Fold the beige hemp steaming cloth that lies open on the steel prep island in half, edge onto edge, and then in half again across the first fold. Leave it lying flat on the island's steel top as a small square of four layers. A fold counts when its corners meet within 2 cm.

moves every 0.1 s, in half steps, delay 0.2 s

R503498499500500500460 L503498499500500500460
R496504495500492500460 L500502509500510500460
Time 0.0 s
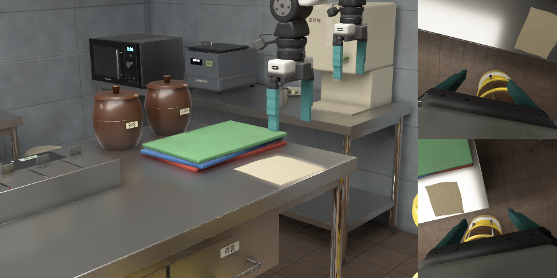C516 R601581691500600500570500571110e663501630 L544591586500600500570500572110e609490535

R485512490500478500460 L497506523500524500460
R471522483500470500500 L494514542500534500500
R461530480500468500500 L492518556500538500468
R455534477500468500462 L491520563502538501500
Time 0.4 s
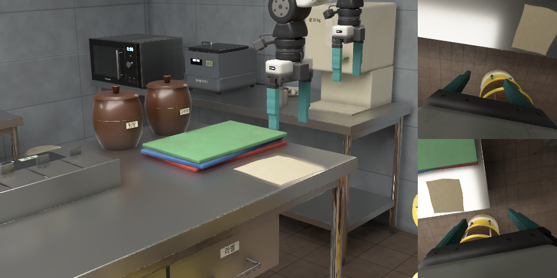C516 R597584689500600500560500580096e661502631 L543593591500600500580500560070e606492538

R456536476500470500500 L491522565502536501500
R458536476502470501500 L492524563500536500500
R455538477501468503500 L491526565500536500500
R458538476499468502500 L491526563502536501500
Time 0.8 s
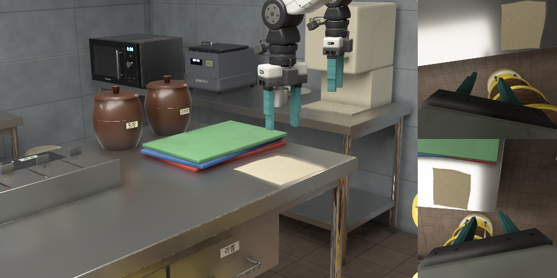C516 R588591685501600500542500591058e657504632 L541597604501600500592500538058e600495545

R460540477500468500500 L492526563502538501500
R460540477500468500500 L491528561502536501500
R461542480500470500500 L491530561502536501500
R463544481500470500500 L491532561502536501500
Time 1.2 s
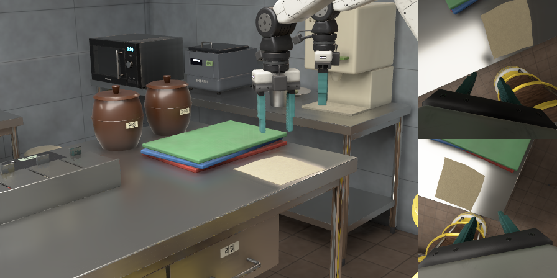C516 R578601680500600500515500599058e649510634 L539604620501600500600499508058e590502556

R465546480499468502500 L492534559502536501500
R465546480501468503500 L492538556499536502500
R468548484502470501500 L492540555499536502500
R471552483500468500500 L493544553502538501500
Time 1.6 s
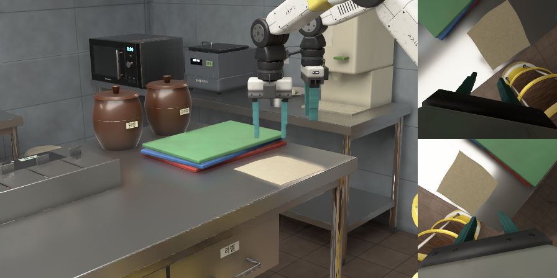C516 R569612676500600500492500600058e643515636 L536612633501600500598499480058e583511566

R474554485500468500500 L493548548502538501500
R477554488499470502500 L494552542502536501500
R480556490499470502500 L496556538502536501500
R488552492502468501500 L497556528502536501500
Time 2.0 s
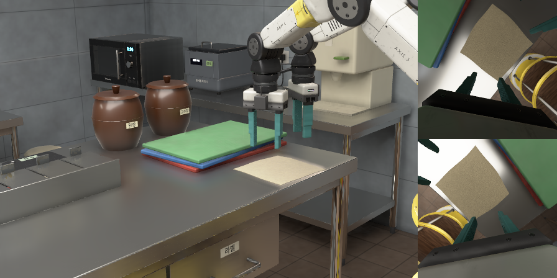C516 R563624673500600499468501595058e637522638 L535623644500600500588500453058e578521574

R492546494502468501500 L500550518500536500500
R497536496500468500500 L500538509500536500500
R501526498500470500500 L501530503502536501500
R501514498501478503500 L501518498502526501500
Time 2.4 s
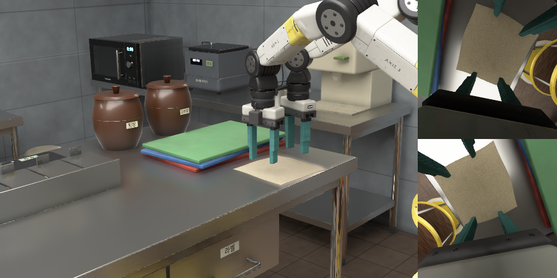C516 R561634672500600500446500584058e634527641 L534634649501600500572499431058e573529579

L503506499500512500500
R503500499500498500500
hold
hold
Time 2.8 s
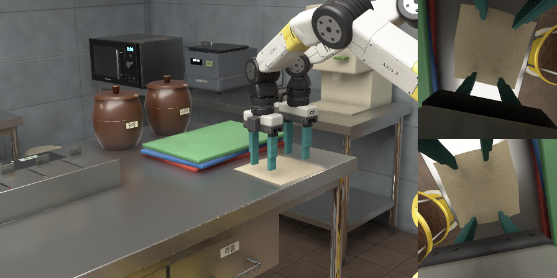C516 R560636672500600500438500578058e634528642 L534636649501600500563500422058e572530578

R503498499
L502498496
R505496498 L504496497
L504496497
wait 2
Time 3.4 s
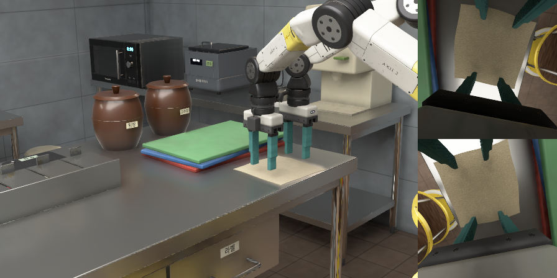C516 R561636672500600500438500578058e635528642 L534636649500600500563500422058e572530578

R502502501 L501502498
R500516500500498500500 L497516501
R499530502500496500500 L495530502
R499530502 L496530503
R502520501 L500520500
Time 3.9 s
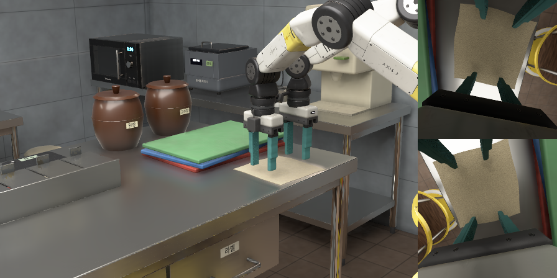C516 R561638672500600500437500578058e634530643 L533639649501600500563500422058e571532579

R503510499 L503510499
R504506497
L503506499
hold
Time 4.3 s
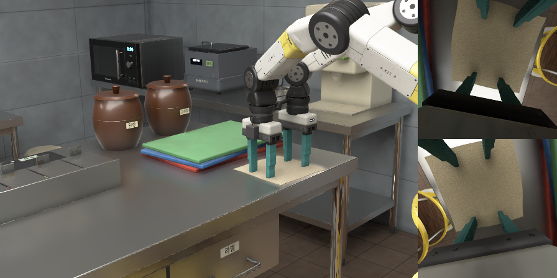C516 R560642672500600500437500577058e633531644 L533642649500600500563500422057e571533580

hold
R503506499500500500490 L503504499500500500490
R503506499500500500490 L503504499500500500490
R504506497500500500490 L503504499500500500490
R504506497500500500490 L503504499500500500490
R504506497500500500490 L504504497500500500490
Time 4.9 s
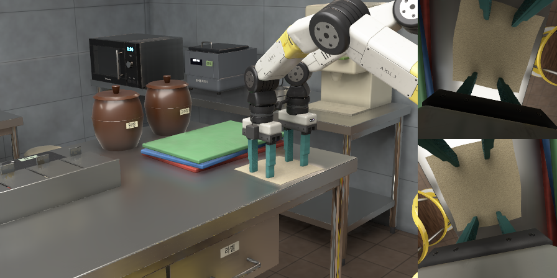C516 R560642672500600500437500577048e633532644 L533642649500600500563500422048e571533580

R503506499500500500490 L504504497500500500490
R503506499500500500490 L503504499500500500490
R504506497500500500490 L503504499500500500490
R504506497500500500490 L504504497500500500490
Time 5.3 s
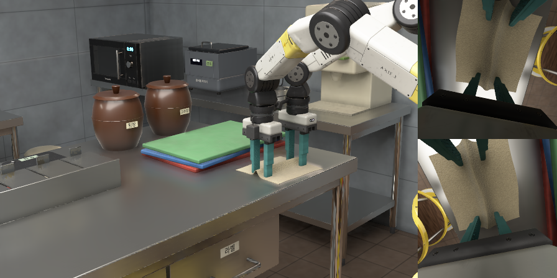C516 R560642672500600500437500577038e633532644 L533642649500600500563500422031e571533580

R504506497500500500490 L502504496500500500490
L501504498500500500490
L501506498500500500491
L504506497500500500496
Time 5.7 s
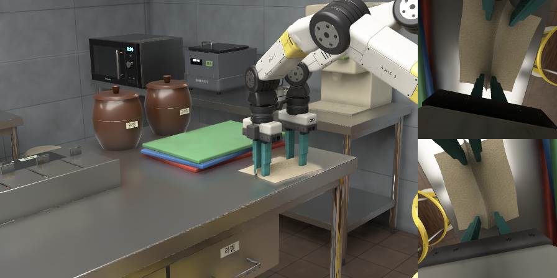C516 R560642672500600500436500577038e633532644 L533642649500600500563500422011e571533580

L504504497
R503506499500500500490
R503506499500500500490 L502506496500500500503
R504506497500500500491
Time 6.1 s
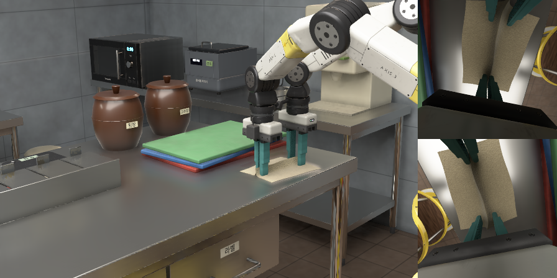C516 R560642672500600500436500577019e633532644 L533642649500600500563500422005e571533580

R504506497500500500491
R504506497500500500491
R503506499500500500492
hold
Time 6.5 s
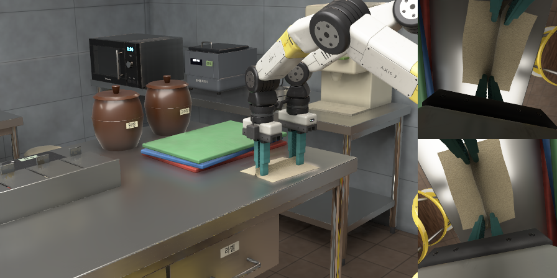C516 R560642672500600500436500577010e633531644 L533642649500600500563500422006e571533580

R504506497500502500497
hold
R504506497500500500505
hold
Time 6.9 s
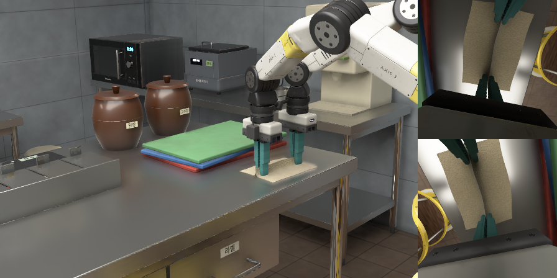C516 R560642672500600500437500578003e633531643 L533642649500600500563500422006e571533580

hold
R504508497
hold
R504506497
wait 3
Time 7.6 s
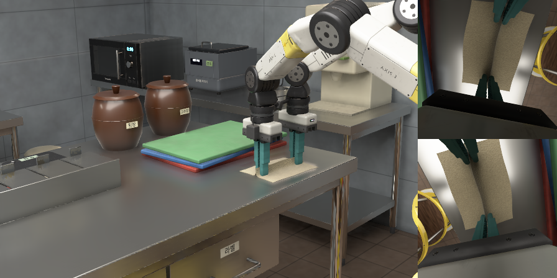C516 R560642672500600500437499577006e633531643 L533642649500600500563500422006e571533580

R504508497
hold
R504506497
hold
hold
hold
R504508497
hold
R504506497
hold
hold
hold
R504508497
hold
hold
R504506497
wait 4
R504504497498500499495 L504502497500500500495
R504500497 L504498497
R504496497500500500500 L501496498
R503492499 L501492498
R500480500 L500478500
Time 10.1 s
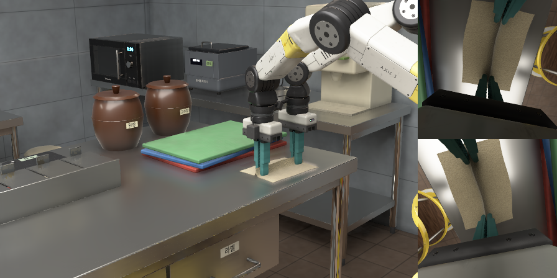C516 R560642672500600500437500577003e633531643 L533642649500600500563500422003e571533580

R499470502 L499468502
R499476502 L501476503
hold
hold
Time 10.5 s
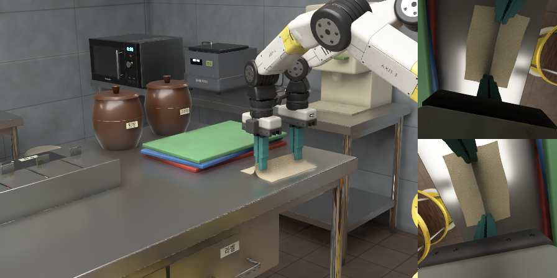C516 R560638673500600500437500577003e634530643 L533637650500600500563500422003e572531579

hold
R501470503 L501470503
R503442511 L502442510
R509428527500498500500 L511428523500498500500
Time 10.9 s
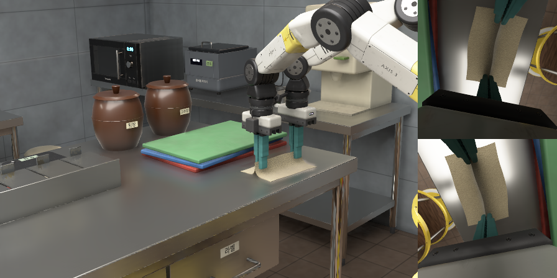C516 R560636673500600500437500577003e634529643 L532635650500600500563500422003e572531579

R516432544500496500500 L518432539498496499500
R525446560500496500500 L530448556498494499500
R534464569500494500500 L539466565500494500500
R540480576500494500500 L542480571500496500500
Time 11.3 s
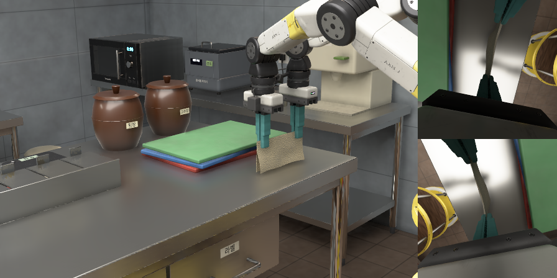C516 R563622682500600500435500576003e639526644 L536622659500600500565500424003e576529583

R541490577500496500500 L544490572500496500500
R541500577500496500500 L545498575502494501500
R540502576500494500500 L544502572502494501500
R538504571502494501500 L541506566500494500500
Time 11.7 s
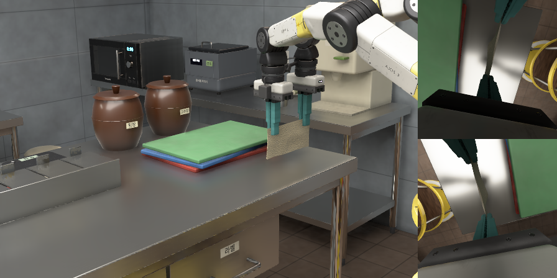C516 R571619699500600499432500573003e643530651 L545619675500600500568500427003e582536595

R534510560503496499500 L539508556
R527514540 L530514538
R521516520502498501500 L522518518502498501500
R521520497508500506500 L521520497508498506500
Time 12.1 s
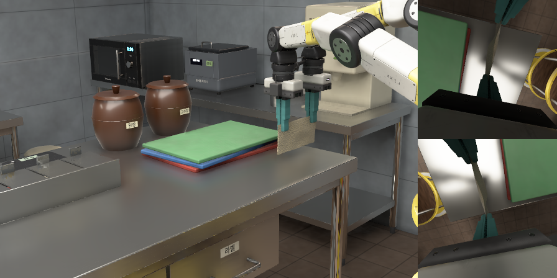C516 R578622713500600500430500571003e645535657 L553621687500600499570499428003e588546606

R523522481512500511500 L523522481513500514500
R532524467515500514500 L532524464517500515500
R541532460516500517500 L540532457517500515500
R542536456516500517500 L543536455516500517500
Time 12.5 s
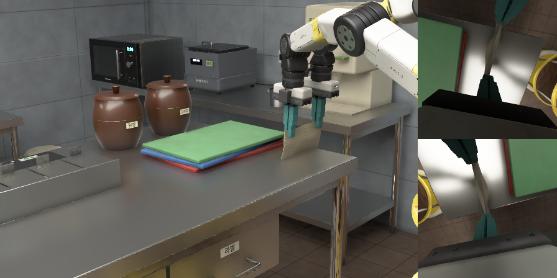C516 R583626711495600506430492571003e650529656 L557626686494600506570509429003e588538602

R542536456516500517500 L543536455516500517500
R540534457515500514500 L540534457513500514500
R539530459512500513500 L539530459511500510500
R533524465 L534526464506500505500
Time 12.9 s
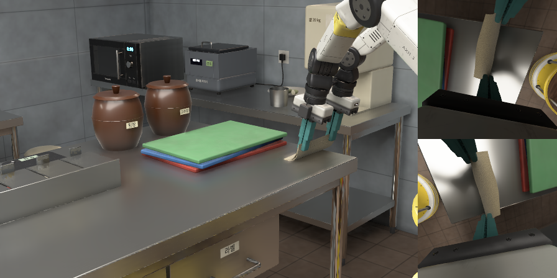C516 R593635701481596519432473569003e662514648 L568635676481596519568527432003e597519592

R529518470502500501533 L529520470502500501533
R517510480 L516510481500500500500
R506500492 L506500492
R502494496 L503494495
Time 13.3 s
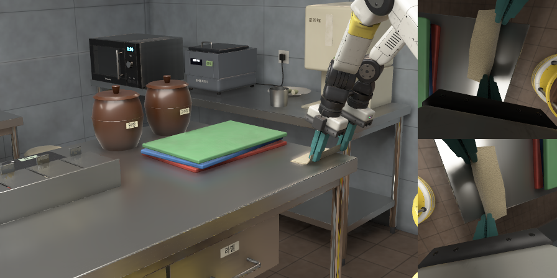C516 R599640695478595522433469568003e663510645 L573639670478595522567531433004e602515591

R503494495 L505494496
R507492490 L509492491
R511490488 L511492488
R507492490 L508492488
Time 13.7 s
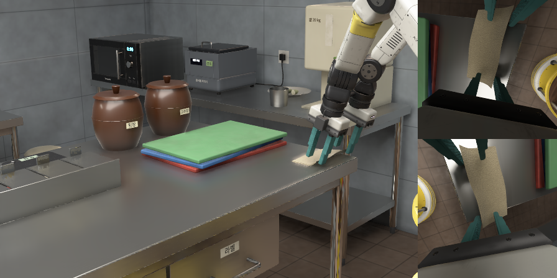C516 R599639695478595522433469568036e664509644 L574638669478595522567531432036e603514590

R503496495
hold
hold
hold
hold
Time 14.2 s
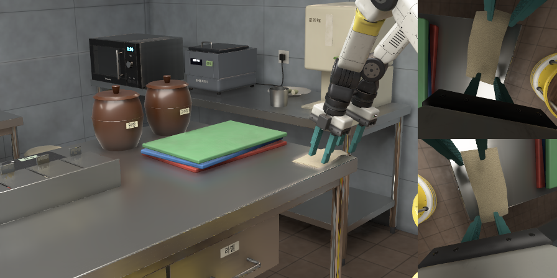C516 R600638693478595522433469568036e664508643 L575637668478595522567531432036e603513589

hold
R499498497
L499500497
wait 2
L501498498
R501498498496502503530 L501492498501496498520
R501494498487512512500 L499478497502488496500
R504490502480520517500 L496464494501478494500
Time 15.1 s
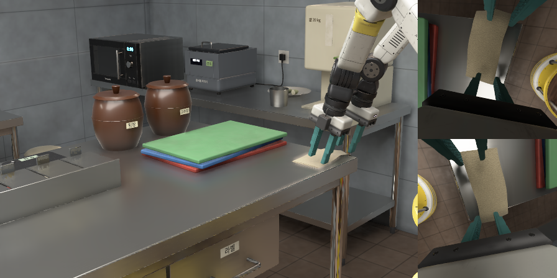C516 R600638693478595521434470569036e665509643 L575637668479595522568530433036e603513589

R506484505478520518500 L493452492502474492500
R506484505476520517500 L487444486503476490500
R506484505474520516500 L480444478501476489500
R505486507472520515500 L471448474500474491500
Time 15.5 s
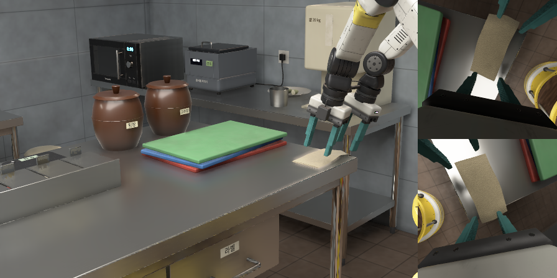C516 R601635695468594509449475582066e676511651 L573628666480596520580527446056e603509584

R507488508472520515500 L468454470500474491500
R508490511472520515500 L464458468502476492500
R507490513471520512500 L462462465502476492500
R507492513471520512500 L461468462499474493500
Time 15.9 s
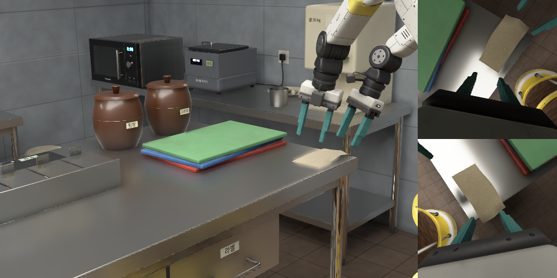C516 R602633697459591496465488593066e687516658 L566617661483597517590522463056e601506577

R505494512470520510500 L456472462499474493500
R507494513470518510500 L456474462501474494500
R507496513470518510500 L456476459499474493500
R509500513470518507500 L456478459499476493500
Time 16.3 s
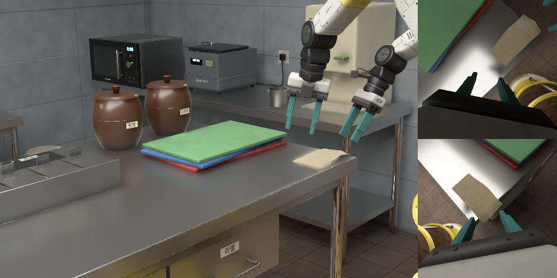C516 R604631700450585483479508598066e693523664 L557611653486598514597517481056e599504571

R504500513468516506500 L456480459499476493500
R504502513468516506500 L454482459499474493500
R506504514469516504500 L454484459501474494500
R505506512467516503500 L455484457501474494500
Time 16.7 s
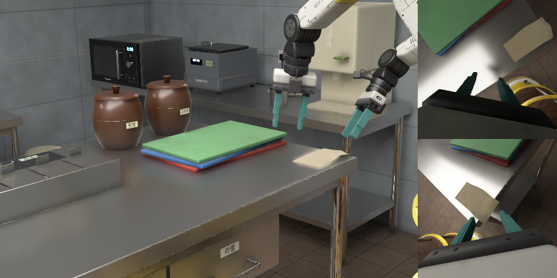C516 R605632704443577470491530595066e696532671 L547607645489599511599511500056e596503567

R503506511467514503500 L455486457498474495500
R502508510467514503500 L454488459498474495500
R500512509466512501500 L452490458498476495500
R499514506466512501500 L452490458498474495500
